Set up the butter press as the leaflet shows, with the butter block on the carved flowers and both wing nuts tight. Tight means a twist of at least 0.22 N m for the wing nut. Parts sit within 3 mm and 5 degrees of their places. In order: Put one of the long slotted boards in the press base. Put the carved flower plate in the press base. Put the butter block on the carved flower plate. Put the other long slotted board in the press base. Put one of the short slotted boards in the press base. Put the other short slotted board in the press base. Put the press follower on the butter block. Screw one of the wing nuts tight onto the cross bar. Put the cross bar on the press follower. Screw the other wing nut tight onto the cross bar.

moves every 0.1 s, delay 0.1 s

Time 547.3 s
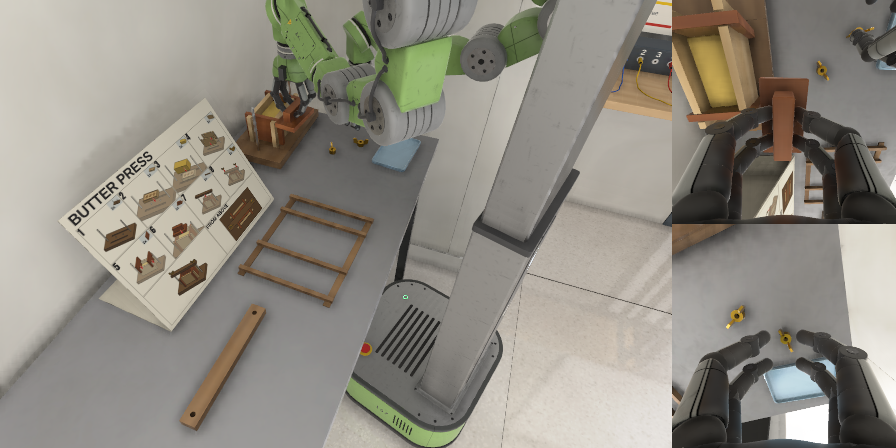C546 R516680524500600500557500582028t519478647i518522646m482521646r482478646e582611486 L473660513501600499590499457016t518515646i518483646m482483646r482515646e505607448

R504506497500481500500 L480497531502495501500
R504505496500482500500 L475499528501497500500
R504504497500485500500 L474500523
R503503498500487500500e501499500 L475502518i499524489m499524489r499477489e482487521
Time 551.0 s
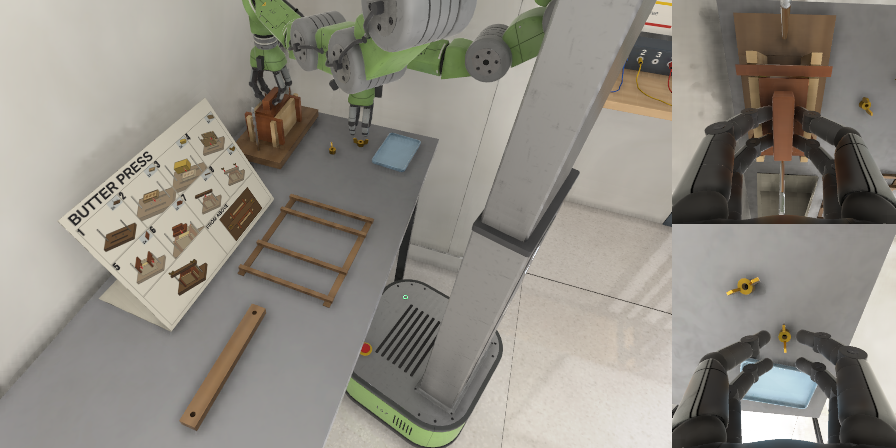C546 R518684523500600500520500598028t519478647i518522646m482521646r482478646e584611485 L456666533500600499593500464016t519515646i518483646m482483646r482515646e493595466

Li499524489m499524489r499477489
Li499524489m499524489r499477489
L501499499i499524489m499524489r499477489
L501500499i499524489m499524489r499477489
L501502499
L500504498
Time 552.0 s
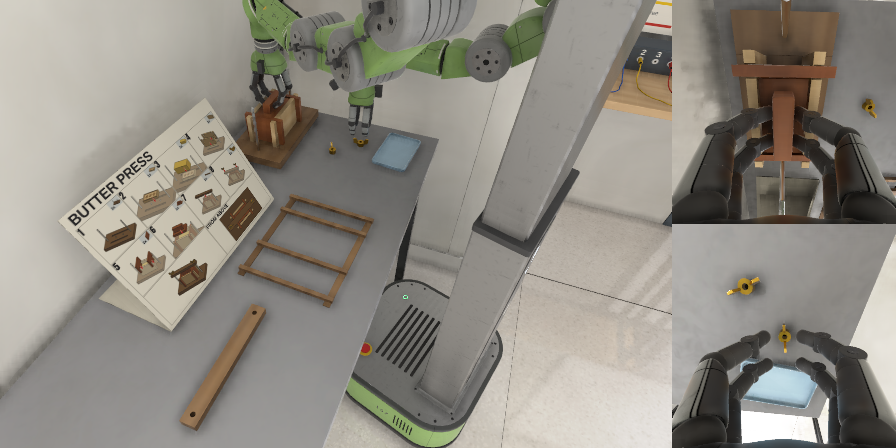C546 R518684523500600500520500598028t519478647i518522646m482521646r482478646e584611485 L456670533500600499593500464016t519515646i518483646m482483646r482515646e492596467

L501502498
hold
hold
L501501498
L501500498t500488495i499518492m499518493r499482492
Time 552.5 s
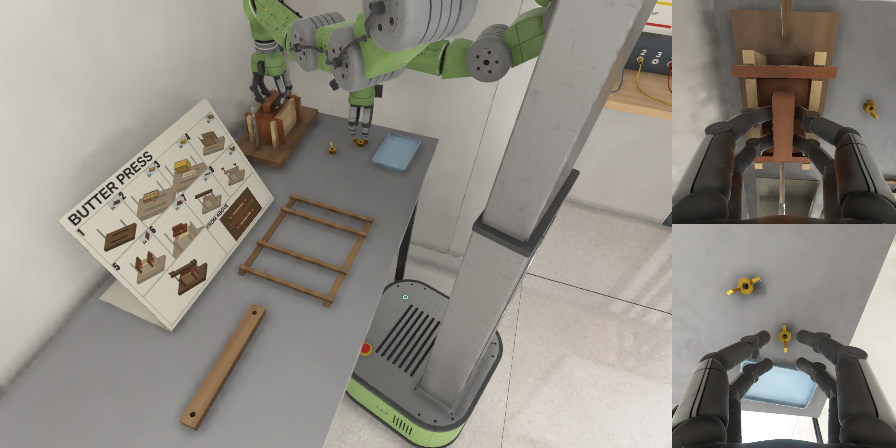C546 R518684523500600500520500598028t519478647i518522646m482521646r482478646e584611485 L456670533500600500593500464016t519515646i518483646m482483646r482515646e492596467

Lt500496499i500506498m500506498r500494498
Lt500501500i500499500m500499500r500501500
Lt500501500i500499500m500499500r500501500
Lt500502500i500499500m500499500r500501500
Lt500502500i500498500m500498500r500502500
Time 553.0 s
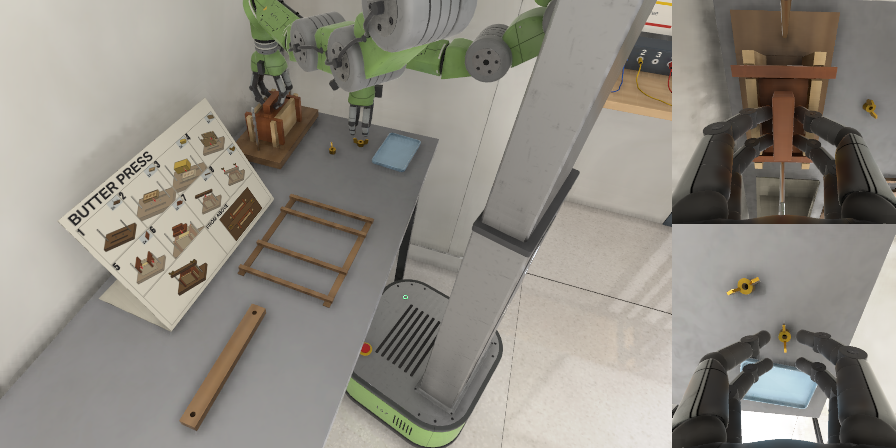C546 R518684523500600500520500598028t519478647i518522646m482521646r482478646e584611485 L456670533500600499593500464020t519517647i518480646m482481646r482517647e492596467

Lt500506500i500495500m500495500r500507500
Lt500507500i500493500m500493500r500507500
Li500495500m500496500
Lt499503500i500499500
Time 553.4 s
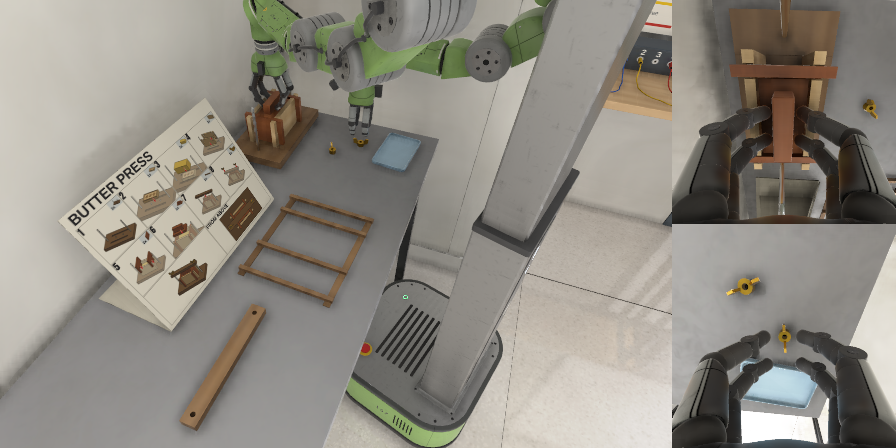C546 R518684523500600500520500598028t519478647i518522646m482521646r482478646e584611485 L456670533500600499593500464032t519523647i518475646m482476646r482523647e492596466

hold
hold
L500497499
L500494498
L501491499
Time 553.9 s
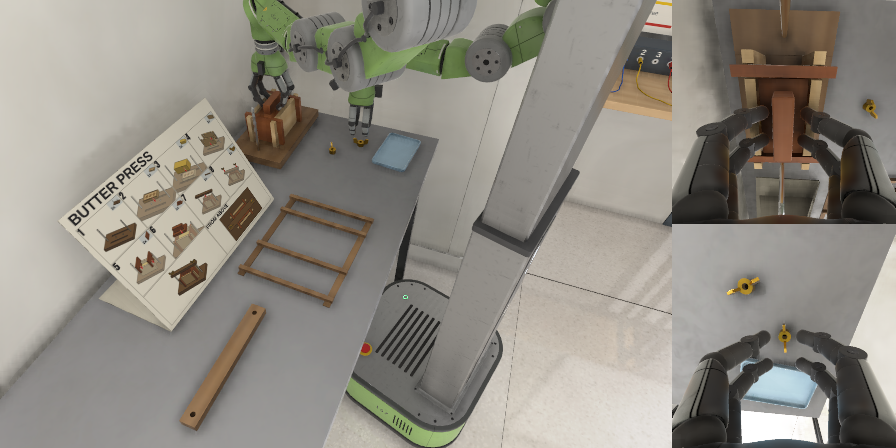C546 R518684523500600500520500598028t519478647i518522646m482521646r482478646e584611485 L456669533500600499593500464034t518525647i518475646m482475646r482525647e492596466

L501489499
L502486499
L503483498
L507484494
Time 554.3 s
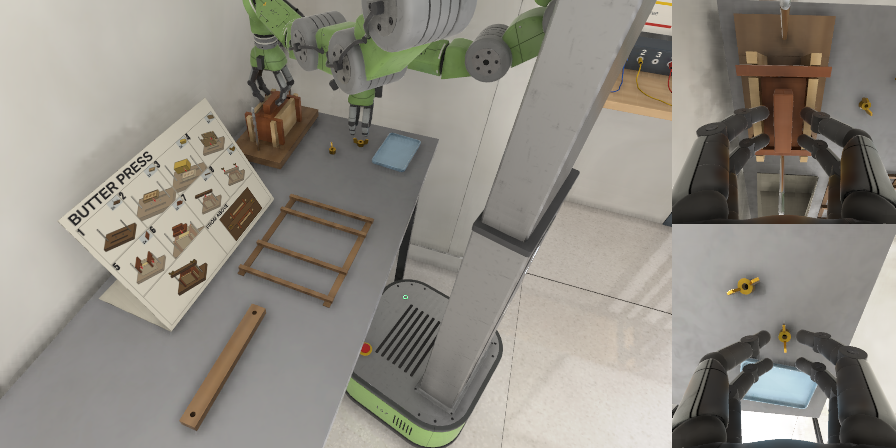C546 R518684523500600500520500598028t519478647i518522646m482521646r482478646e584611485 L456664533500600500593500464034t518525647i518475646m482475646r482525647e493595466

L512487490
L519491484
L524494479
L525500473
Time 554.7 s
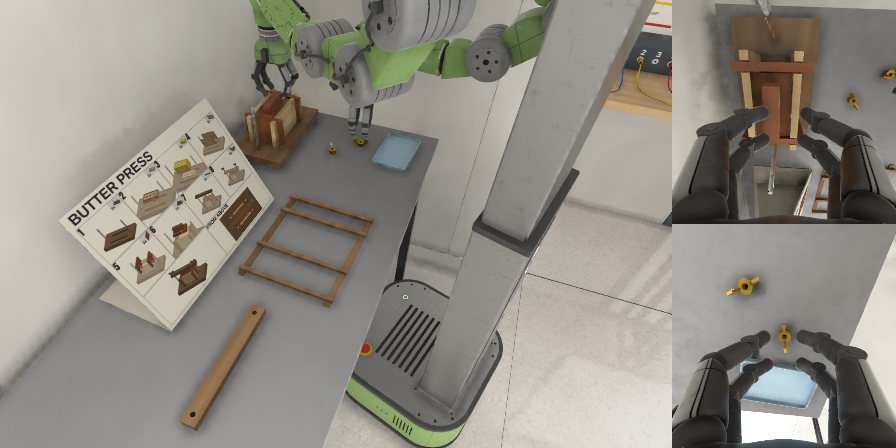C546 R518684523500600500520500598028t519478647i518522646m482521646r482478646e584611485 L462660528500600500593500464034t518525647i518475646m482475646r482525647e499600458

L523504469499500499500
L518509466
L513512464499500498500
L508515461498500497500
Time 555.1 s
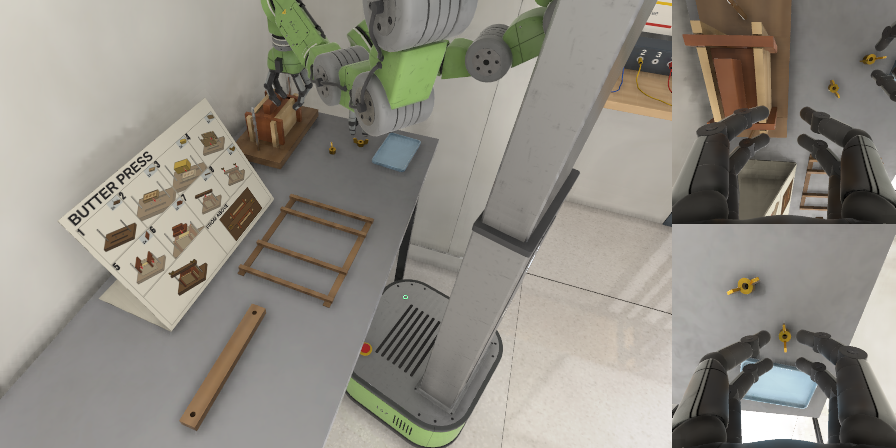C546 R518684523500600500520500598028t519478647i518522646m482521646r482478646e584611485 L471662515500600500593500463034t518525647i518475646m482475646r482525647e505608445

L505515459
L504516458499500498500
L505516457499500498500
L506516458498500498500
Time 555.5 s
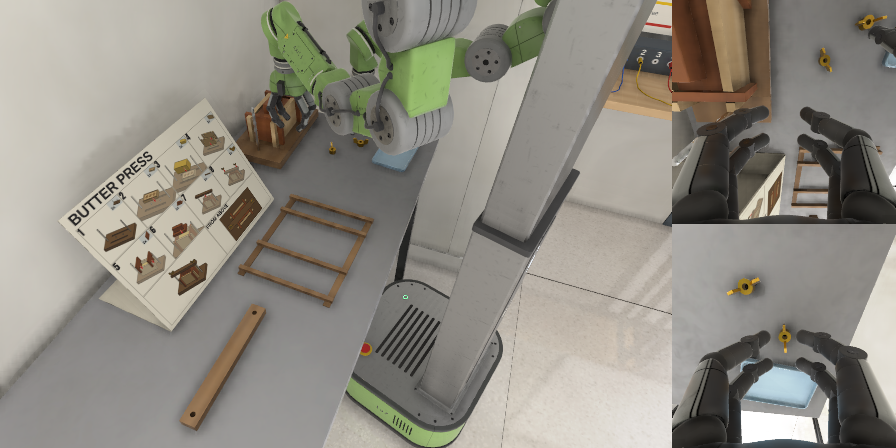C546 R518684523500600500520500598028t519478647i518522646m482521646r482478646e584611485 L473668498503600499593497463034t518525647i518475646m482475646r482525647e510614431

Rt500503500i500498500m500498500r500502500 L505515459498500498500t500503500i500497501m500497500r500503500
Rt500503499i500496499m500496499r500504499 L504515460498500498500t500508500i500492501m500492500r500508500
Rt500513496i500482494m500482494r500518494 L503514459499500497500i500492500
Rt500501500i500499500m500499500r500501500 L501513459498500497500
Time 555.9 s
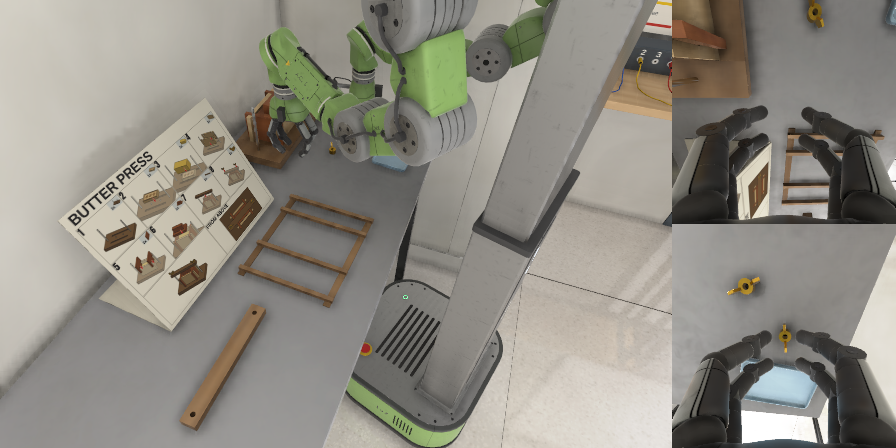C546 R518684523500600500520500598022t519481646i518519646m482519646r482481646e584611485 L474675481506600497593493463043t518530647i518471647m482471647r482529647e516617419

Rt500508497i500489496m500489496r500511496 L498512458498500497500
R501501499t500495502i500507503m500507503r500493503 L495511458498500497500i500499500
L494511457498500497500
R500502500 L495510458498500497500
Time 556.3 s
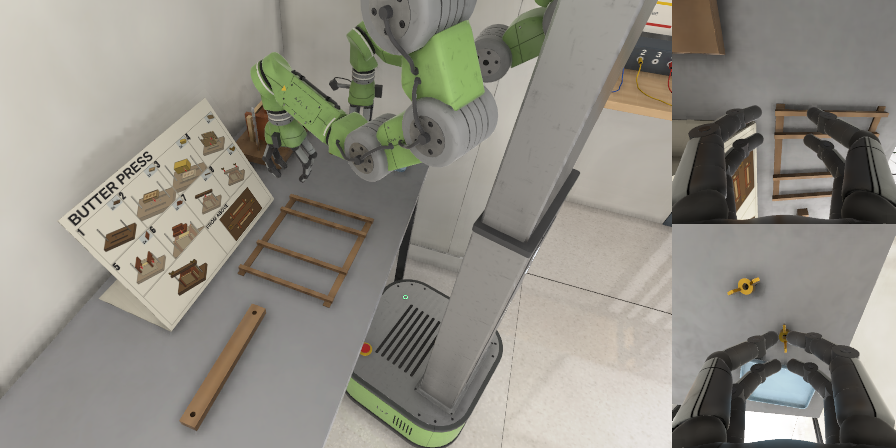C546 R518684523500600500520500598012t519485645i518513644m482513645r482487645e584611485 L473680463511599495592488464050t518533647i518467646m482467647r482533647e520619411

R500502500 L496510458498500496500
R501503499 L495508458498500497500
R501503499 L494507458498500498500
R501504500 L492505458
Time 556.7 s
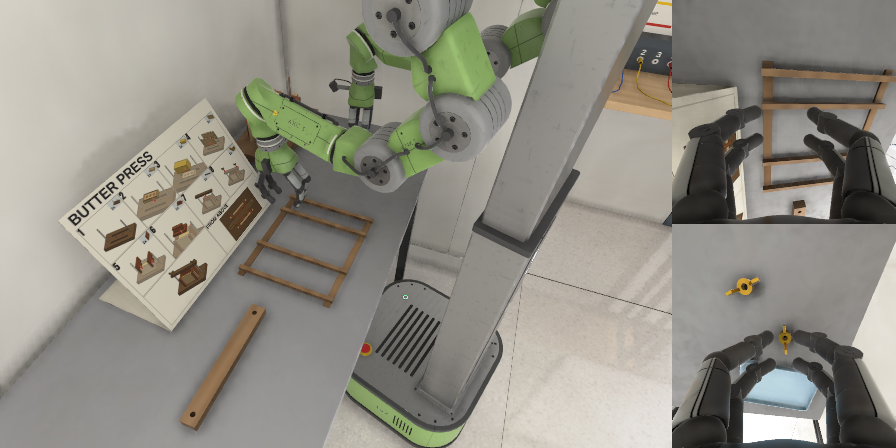C546 R518686523500600500520500598020t519482646i518518646m482518646r482482646e584611486 L470683445516599494592483464050t518533647i518467646m482467647r482533647e524620407

R501505500501499500500 L490504459499500499500
R501505500 L488502459499500500500
R501505500 L486500458
R502506500 L486499458
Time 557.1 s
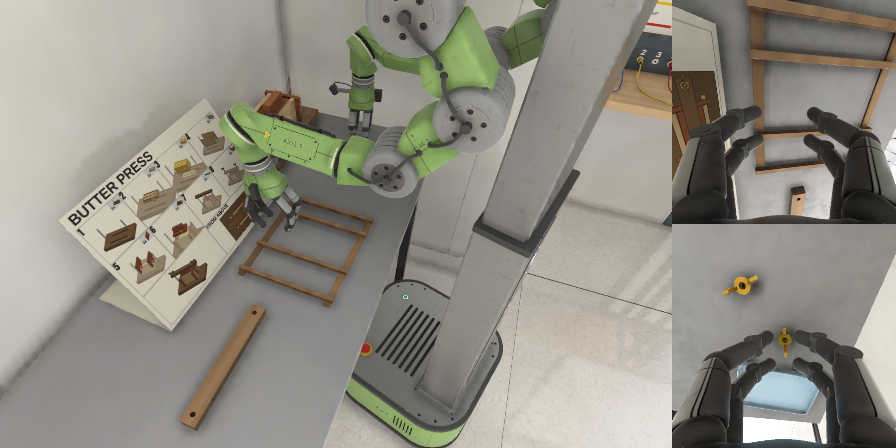C546 R518688523500600500519500598020t519482646i518518646m482518646r482482646e584612486 L465685427517598493592482464050t518533647i518467646m482467647r482533647e526621406

R502506500 L486499459500500502500
R502506500500499500500 L486499458
R501506500 L487499458499500502500
R501506499 L489500458499501503500
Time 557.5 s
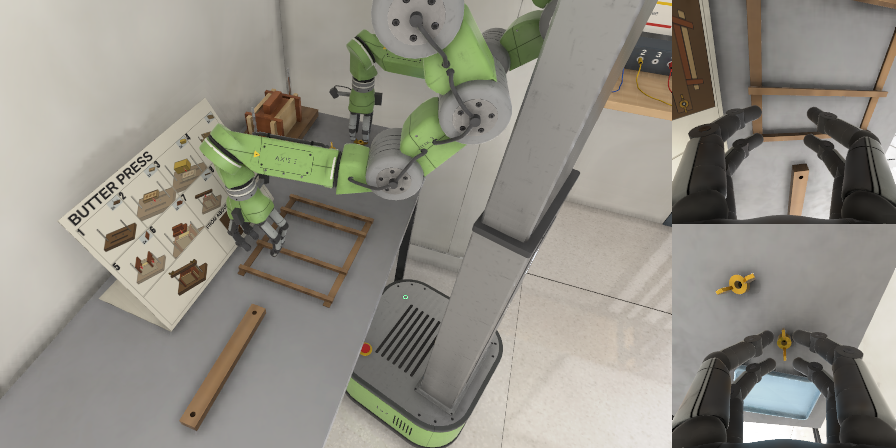C546 R519691523500600500519500598020t519482646i518518646m482518646r482482646e583613486 L459685410516599494592483464050t518533647i518467646m482467647r482533647e524622406

R501505499 L490501457500501503500
R501505499 L491501457500500503500
R501505500 L492500457500500504500
R501505500500499500500 L494500456501501505500
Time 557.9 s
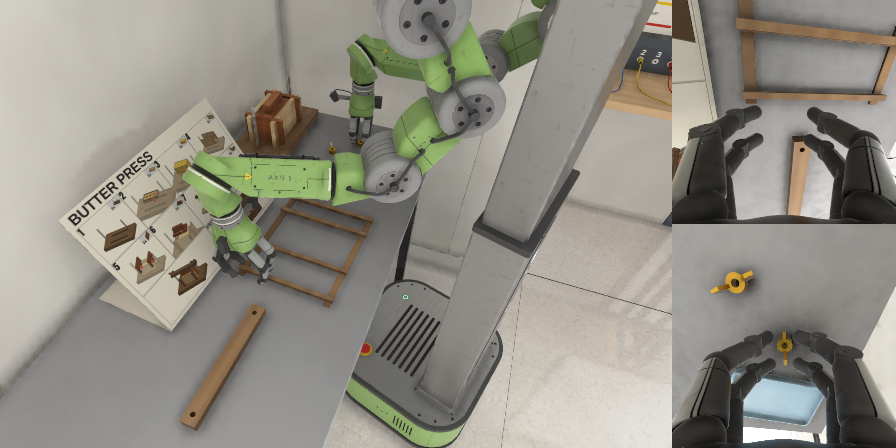C546 R519693523500600500519500598020t519482646i518518646m482518646r482482646e583614486 L454686392512599495592487464050t518533647i518467646m482467647r482533647e522623405

R501504500 L495500457501501505500
R502503500 L495499457500500504500
R502502500 L496499457500500504500
L495498457501500505500
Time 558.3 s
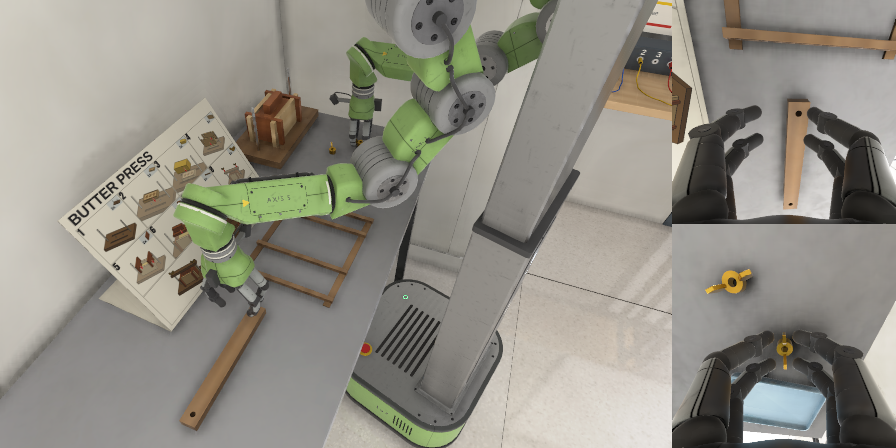C546 R519695523500600500518500598020t519482646i518518646m482518646r482482646e583614486 L452686374506600498593493463050t518533647i518467646m482467647r482533647e518624403

L496498459501500504500
R501500500 L496498464500500504500
L497499471500501503500
L498499481
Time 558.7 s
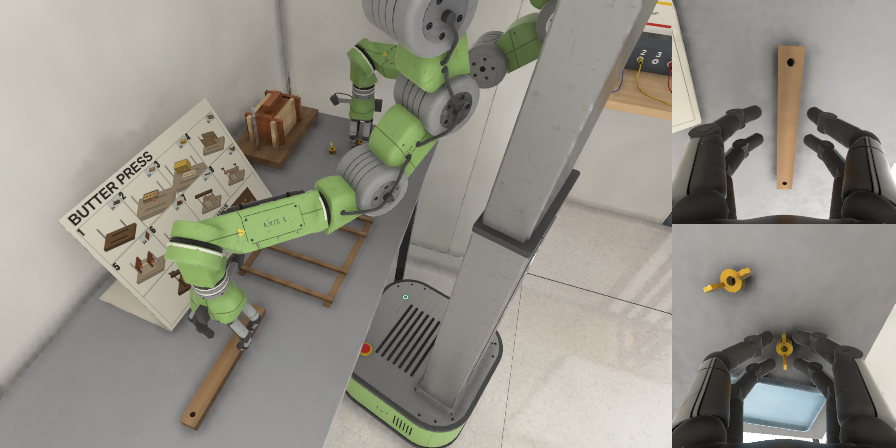C546 R519695523500600500518500598020t519482646i518518646m482518646r482482646e583615486 L450686357501600500593499462050t518533647i518467646m482467647r482533647e513625398

L499499489499500501500
L500499495499500501500
L501499499
hold
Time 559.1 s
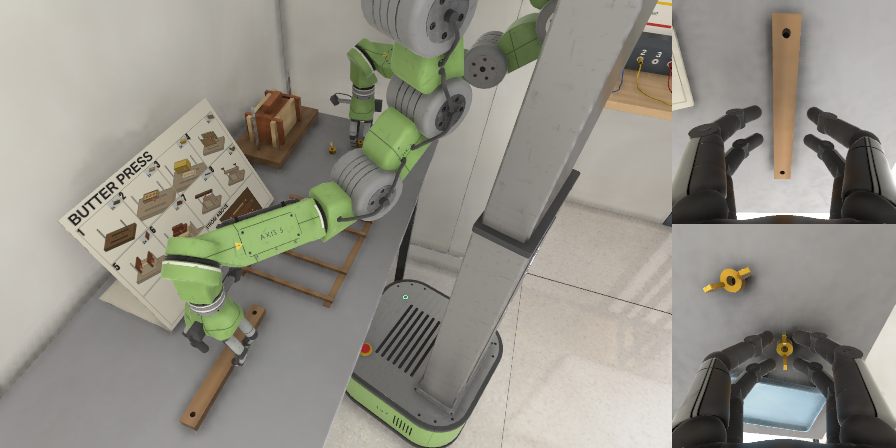C546 R519695523500600500518500598020t519482646i518518646m482518646r482482646e583615486 L449686353499600500592500462050t518533647i518467646m482467647r482533647e512625397

hold
hold
hold
L501500501
R501500501 L501500502
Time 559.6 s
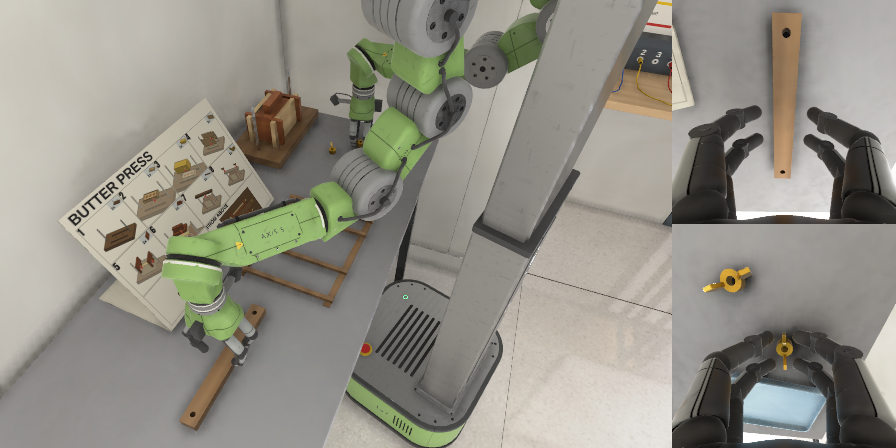C546 R519695523500600500518500598020t519482646i518518646m482518646r482482646e583615486 L449686353499600499592500462050t518533647i518467646m482467647r482533647e513625397

hold
hold
hold
Rt500504500i500496500m500496500r500504500 L501500500t500498500i500503500m500503500r500497500
L501502500t500493498i500509498m500510498r500490498
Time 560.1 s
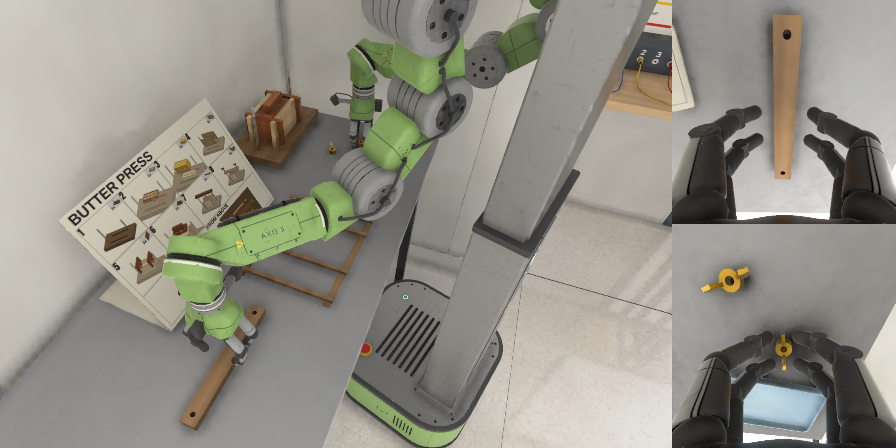C546 R519695523500600500518500598019t519483646i518517646m482517646r482483646e583615486 L449686354499600499592500462049t518533647i518467646m482467647r482532647e513625397

Rt500504500i500496500m500496500r500505500 L501505500t500498500i500503500m500503500r500496500
Rt500504500i500496500m500495500r500505500 L501507500i500499500m500499500r500501500
Rt500504500i500496500r500505500 L502509500m500496501
Rt500504500i500496500m500495500r500505500 L502512500
